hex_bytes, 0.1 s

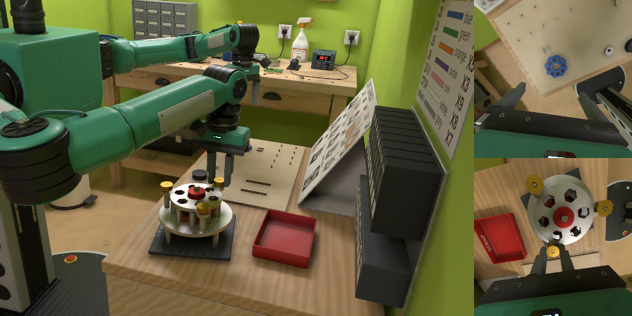R -15 387 754, 0 100 0, -96 0 29, 25. L 29 345 1221, 0 100 0, -79 0 -61, 110. Camera 503, 2 41 91, 100 -6 0

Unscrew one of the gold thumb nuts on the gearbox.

8018008007FF800611D44801800800800800800000
